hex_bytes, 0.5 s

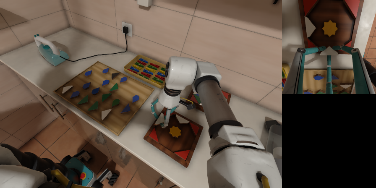R 126 542 306, 0 100 0, -88 0 -47, 29, tips 0 -20 199, 18 11 199, -18 11 199. Base. Camera 598, 4 76 64, 100 -5 0

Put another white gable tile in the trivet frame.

8157FA82F7F380282EEB0800800800800800800800800800800800800
